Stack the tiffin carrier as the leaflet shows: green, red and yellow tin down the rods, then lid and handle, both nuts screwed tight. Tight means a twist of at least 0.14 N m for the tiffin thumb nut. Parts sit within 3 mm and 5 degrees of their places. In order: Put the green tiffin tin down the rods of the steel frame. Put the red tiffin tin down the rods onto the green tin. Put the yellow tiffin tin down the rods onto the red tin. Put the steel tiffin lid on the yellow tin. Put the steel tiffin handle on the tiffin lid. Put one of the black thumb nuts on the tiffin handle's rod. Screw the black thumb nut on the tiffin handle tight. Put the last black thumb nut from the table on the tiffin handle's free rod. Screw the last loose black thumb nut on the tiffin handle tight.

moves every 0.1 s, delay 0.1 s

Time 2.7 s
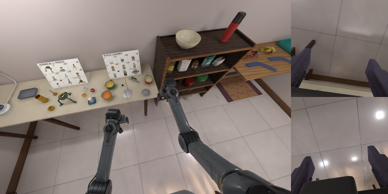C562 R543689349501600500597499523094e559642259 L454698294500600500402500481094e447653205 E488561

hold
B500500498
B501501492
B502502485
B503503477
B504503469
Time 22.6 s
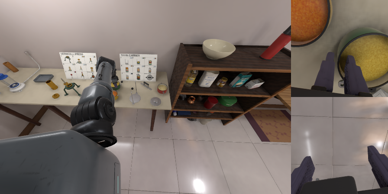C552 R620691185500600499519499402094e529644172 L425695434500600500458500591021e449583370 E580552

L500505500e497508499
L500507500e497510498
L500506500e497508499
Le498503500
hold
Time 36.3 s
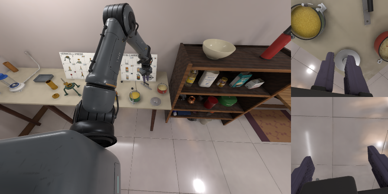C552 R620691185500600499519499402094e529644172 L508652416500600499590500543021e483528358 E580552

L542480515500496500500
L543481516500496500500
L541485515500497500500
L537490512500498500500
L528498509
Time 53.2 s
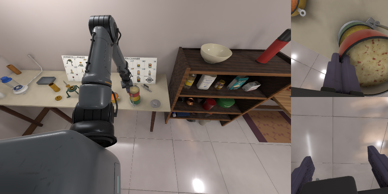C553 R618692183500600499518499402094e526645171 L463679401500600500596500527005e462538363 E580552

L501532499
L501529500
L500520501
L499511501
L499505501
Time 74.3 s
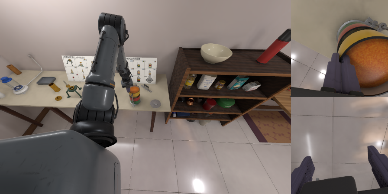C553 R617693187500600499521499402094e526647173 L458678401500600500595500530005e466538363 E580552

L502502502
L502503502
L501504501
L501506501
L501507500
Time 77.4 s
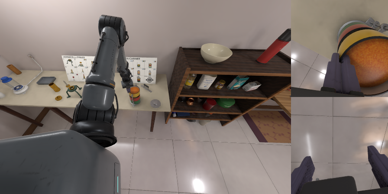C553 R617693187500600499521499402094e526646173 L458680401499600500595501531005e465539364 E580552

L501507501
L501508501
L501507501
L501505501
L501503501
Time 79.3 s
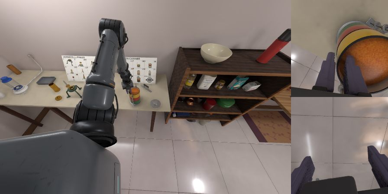C553 R617692183500600499518499402094e526645171 L464680401500600500596500528019e469541364 E580552

L528483495499498500540e514485492
L541488494500497500540
L549494493500496501540
L552498493500495500540
L552500493500494500534
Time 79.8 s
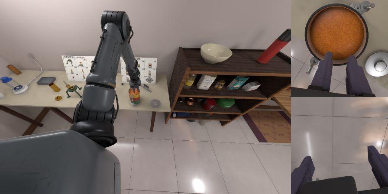C552 R617692183500600499518499402094e526645171 L484674398500600500594500533033e475534361 E580552

L551502494500494500500e518506499
L552504494500494500500
L553505494500495500500
L552506493500495500500
L547508494500496500500e525516499
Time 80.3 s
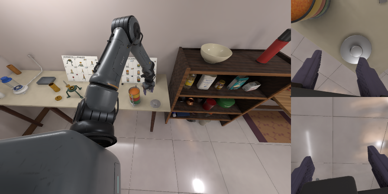C552 R617692183500600499518499402094e526645171 L512676395500600500590500543060e484538361 E580552

L541510495500497500500e525515497
L530511497500498500500e519515498
L519511498e512514500
L509507500500499499500e506507500
Le502502500
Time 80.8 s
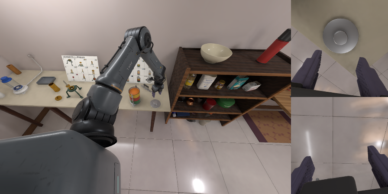C552 R617692183500600499518499402094e526645171 L529681392499600499588501547060e496546360 E580552

hold
hold
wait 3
L500500499
hold
hold
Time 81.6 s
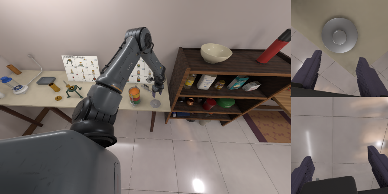C552 R617692183500600499518499402094e526645171 L529681392500600500588500548060e496547360 E580552

hold
R500502500 L500502500
R500507500e500507500 L499507500e500507500
R500514500e500515500 L499514500e499515500
R499520500e500520500 L499521500e500521500
R500525500e500521500 L500525500e501525501
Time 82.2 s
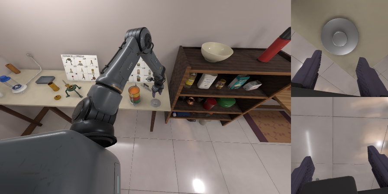C553 R613694183500600499519499402094e522646171 L524684393500600500588500548060e491548360 E580552

R500526500e500521500 L501526500e501525501
R500522500e500521500 L500523500e501523500
R500520500e500521500 L500520500e500520500
R500521500e500521500 L500520500e499520500
R500521500e500521500 L500521500e500521500
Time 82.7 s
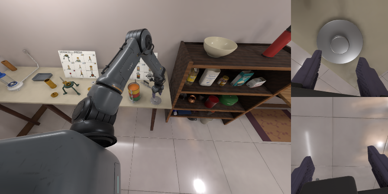C552 R616694188500600499519499402094e525644175 L527684397500600500588500548060e495547365 E580552

R500520500e500521500 L499520500e500521500
R500520499e500521500 L500520500e500521500
R501519500e500521500 L500520500e500520500
R501516500e500521500 L500516500e499517499
R500508500e500514500 L500508500e498510499
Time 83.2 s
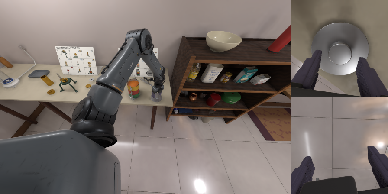C552 R613693187500600499519499402094e522644175 L523683396500600500587500549060e490547364 E580552

hold
hold
hold
hold
L500501500
R500501500 L500502501
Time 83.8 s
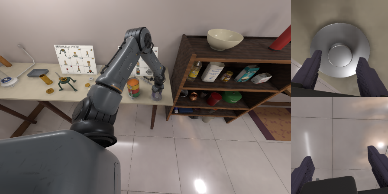C552 R615689184500600499518499402094e523643172 L527679394500600500588500547060e494544361 E580552

L500505501
L499508501
L499510501
L500510500
L500507500
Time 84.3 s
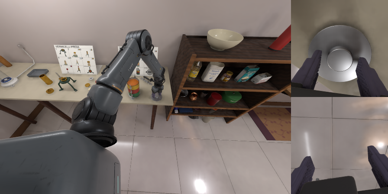C552 R615689184500600499518499402094e523643172 L527682394500600500588500547060e494547362 E580552

L500504500
hold
hold
L500501500500500500460
L500501500500500500460
L500501500500500500460
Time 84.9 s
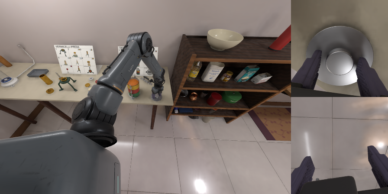C552 R615689184500600499518499402094e523643172 L527684394500600500588500547060e495549362 E580552

hold
L499501500500500500460
L499501500500500500490
L499501500500500500490
L499501500500500500490
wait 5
R500498500 L500499500
R500493500e500493500 L500494500e501493500
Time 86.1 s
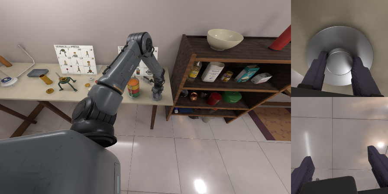C552 R615689184500600499518499402094e523643172 L527684394500600500588500547043e495549362 E580552

R500486500e500485500 L500486500e501485500
R500480500e500480500 L501479500e500479500
R500475501e500479500 L501474500e498475500
R500474500e501479500 L500473500e498474499
R500477500e501480500 L500477500e499477500
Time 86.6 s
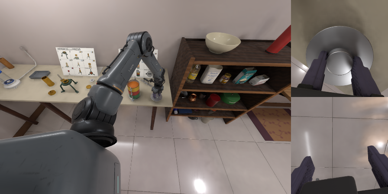C552 R617689184500600499519499402094e526643171 L527684393500600500588500548043e495548361 E580552

R500480500e500480500 L500480500e500480500
R500481500e500480500 L500481500e501481500
R500482500e500480500 L500481500e501481500
R500481500e500480500 L500481500e500481500
R500480500e500480500 L500480500e500480500
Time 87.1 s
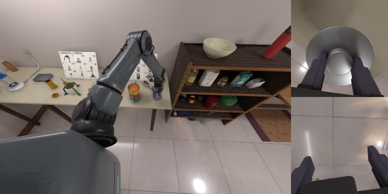C552 R618689187500600499520499402094e528644173 L527684395500600500587500549043e495548362 E580552

R500480500e500480500 L500480500e500480500
R500483500e500480500 L500482500e501482500
R500489500e499482500 L500489500e502488501
L500496500
hold
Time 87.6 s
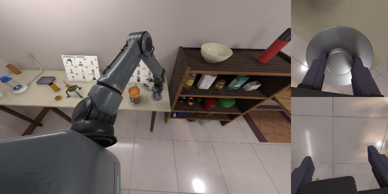C553 R613692183500600499519499402094e522645171 L524687393500600499588500548043e492551361 E580552

hold
hold
hold
L498492501500499500500
L495484502500498500500
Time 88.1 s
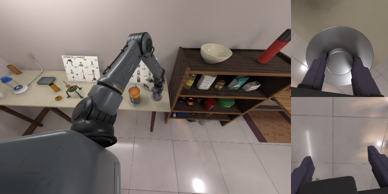C552 R617692183500600499518499402094e526645171 L529687393500600500588500548043e497551361 E580552

L486478504500496500500
L476477506500493500500
L467479508500489500500
L460482509499487501500e471482501
L458486509499485501500e473484500
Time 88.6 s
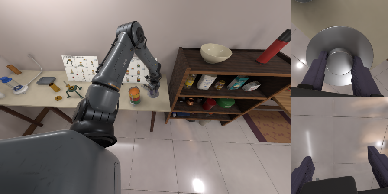C552 R617692183500600500518500402094e526645171 L519676395501600500582500557043e486542362 E580552

L457488509500484500500e473487500
L457491510500484500500e474489500
L456493510500484500500
L456495509500485500500
L457498508500487501500
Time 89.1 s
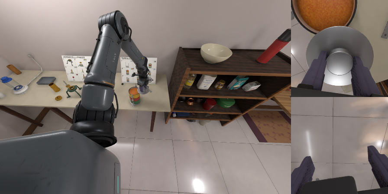C552 R617692183500600500518500402094e526645171 L495670401500600500561500579043e471535362 E580552

L460502508500490501500
L466506507500492500500
L478512505
L491515502
L498510500
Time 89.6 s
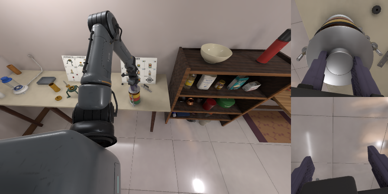C553 R617693187500600500521500402094e526647173 L470674405500600499545500590043e458537363 E580552

hold
hold
L500499501
Le504499499
hold
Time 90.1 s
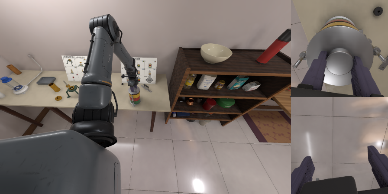C552 R617692183500600499518499402094e526645171 L476675404500600500547500588043e463538364 E580552

hold
L500501500
L501504500
L501505500
L501505499
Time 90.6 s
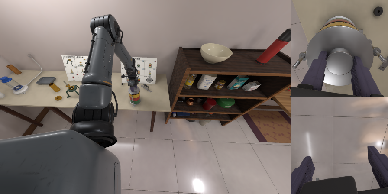C552 R617692183500600499518499402094e526645171 L476676404500600499547500588043e463538364 E580552

L501503500
L500502501
L499500501
L498500500
L499500499
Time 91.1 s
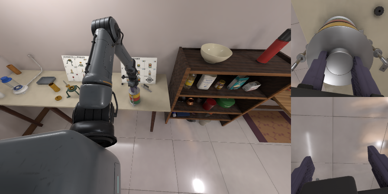C552 R617692183500600499518499402094e526645171 L476677404500600500547500588043e463540364 E580552

L500500498
L501500499
L502501500
L501502501
L499503500
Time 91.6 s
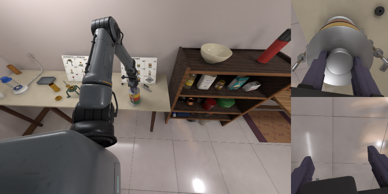C552 R617692183500600499518499402094e526645171 L476678404500600500547500588043e463540364 E580552

hold
hold
hold
L499503500500500500515
L499503500500500500514
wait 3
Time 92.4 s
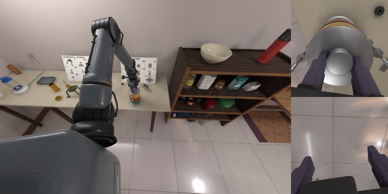C552 R617692183500600499518499402094e526645171 L476678404500600500547500588043e463540364 E580552

hold
hold
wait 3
R500500499 L499494498
L500485499500499500500
L504476506500494499500
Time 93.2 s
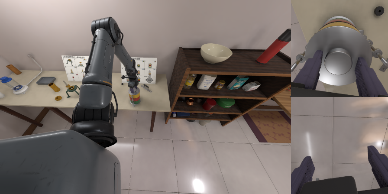C552 R617692183500600499518499402094e526645171 L476677404500600499547500588057e463539364 E580552

L507473511499489499500
L510476515499486498500
L512481517499484497500
L513486517499483497500
L513489517499482498538
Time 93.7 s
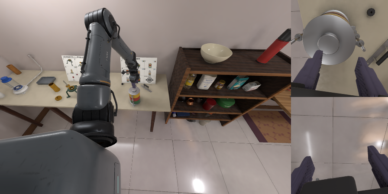C552 R617692183500600499518499402094e526645171 L480665410504600499528500596057e461533361 E580552

L513491517500482497500
L512492517500483497500e498505503
L511493517500483497500
L512494517501483497500
L512495517501483498500
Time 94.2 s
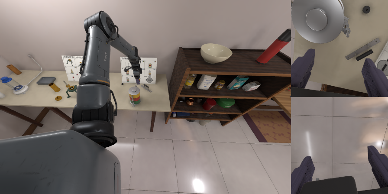C552 R618692183500600499518499402094e526645171 L487660419509600500494500600088e459537363 E580552

L512496517501483498500
L512495518501482497500
L512494518501482497500
L512495518501483497500
L512497519501483498500
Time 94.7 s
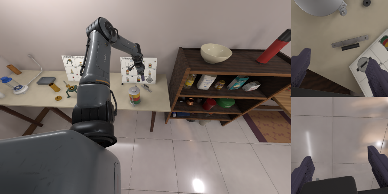C552 R617692183500600499518499402094e526645171 L494657429513599505461500592094e458542365 E580552

L514498521502483498500
L515499522502483498500
L515502522502484498500
L513506521502486498500
L509510517502490499500
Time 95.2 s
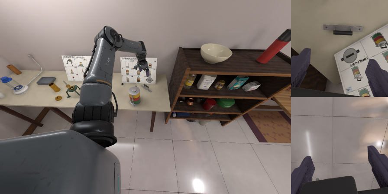C552 R617692183500600499518499402094e526645171 L502656440514598512434500575094e462551368 E580552

L506512512501494500500
L504508506501497500500
hold
hold
hold
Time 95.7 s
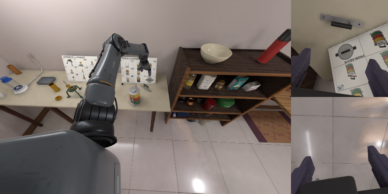C552 R617692183500600499518499402094e526645171 L506660446514598516426499567094e467557369 E580552

hold
R500503500e500504500 L500504500e501502500
R500509500e500510500 L500509500e501507500
R500515500e500516500 L499515500e500514500
R500521500e500519500 L500520500e500520500
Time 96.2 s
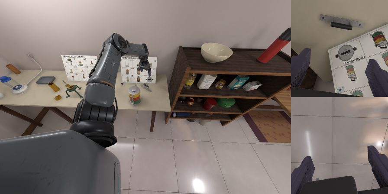C553 R613694183500600499519499402094e522646171 L500663446514598516426499568094e463558370 E580552

R500525500e499521500 L500525500e501524501
R500524500e499521500 L500525500e501523500
R500523500e500521500 L500523500e500522500
R500522500e500521500 L500521500e500521500
R500521500e500521500 L500521500e500521500
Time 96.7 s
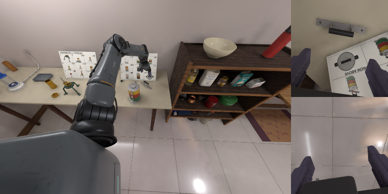C552 R618695187500600499520499402094e527645173 L502663448513598516425499567094e466558371 E580552

R500520500e500521500 L500520500e500521500
R500520500e500521500 L500520500e500521500
R500520500e500521500 L500520500e500520500
R500521500e500521500 L500521500e500521500
R500521499e500521500 L500521500e500521500
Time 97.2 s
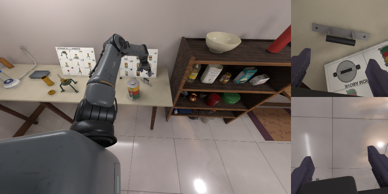C553 R616696183500600499518499402094e524646171 L504664446514598516426499568094e466559370 E580552

R500520500e500521500 L500520500e500520500
R500520500e500521500 L500520500e500520500
R500519500e500520500 L500519500e500520500
R500515500e501519500 L500516500e499518500
R500510500e501516500 L501510500e499513499
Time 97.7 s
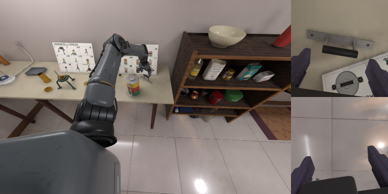C552 R614692185500600499519499402094e522643173 L501660447514598516426499567094e463556371 E580552

L500504500e501506500
hold
hold
hold
L500501500
L501502500
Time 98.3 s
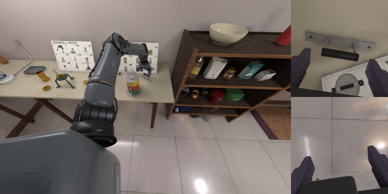C552 R614687185500600499519499402094e523641173 L501656448513598516426499567094e463552371 E580552

L502506502
L502512503
L501516502
L501517502
L501514502
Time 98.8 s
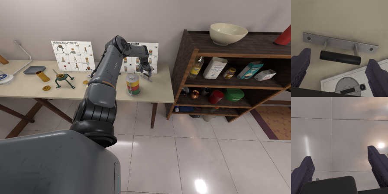C552 R614687185500600499519499402094e523641173 L502660449514598516426499567094e466556372 E580552

L501509502
L501504501
L500501501
hold
L500500500500500500460
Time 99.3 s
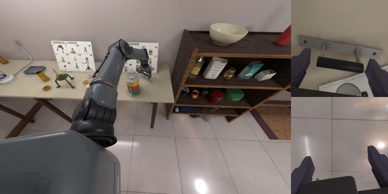C552 R614687185500600499519499402094e523641173 L502665449514598516426499567094e468559372 E580552

L500500500500500500460
L500500500500500500460
hold
L500500500500500500460
L500500500500500500460
L500500500500500500490
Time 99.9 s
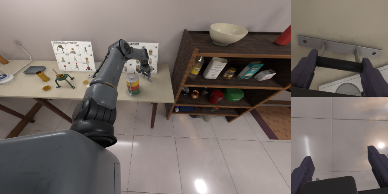C552 R614687185500600499519499402094e523641173 L502665450514598516426499567070e468559372 E580552

L500500500500500499490
L500500500500500499490
hold
hold
L500501500499500500500
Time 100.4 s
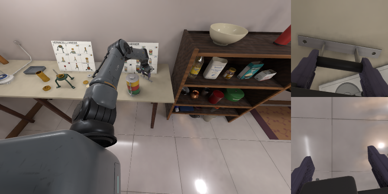C552 R614690184500600499519499402094e523643172 L503667449514598516426499568069e467561371 E580552

hold
hold
hold
L500500499
R500496500e500496500 L500497499e499496500
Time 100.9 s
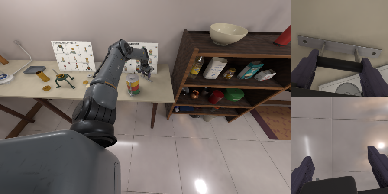C552 R614687185500600499519499402094e523641173 L502665450514598516426499567069e468559372 E580552

R500490500e500490500 L500491499e500490500
R501484500e500483500 L500483501e500483500
R501479501e500480500 L500478501e499479500
R500475501e500479500 L500473501e498476500
R500476500e500479500 L500474500e498476500
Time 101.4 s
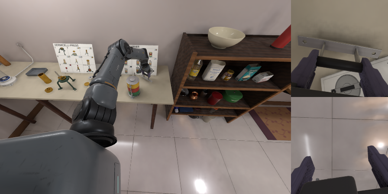C552 R614688185500600499519499402094e523643173 L502665449514598515426500567069e467561372 E580552

R500478500e500479500 L500478500e500478500
R500480500e500479500 L500480500e500479500
R500478500e500479500 L500478500e500478500
R500478500e500479500 L500477500e499478500
R500479500e500479500 L500479500e500479500
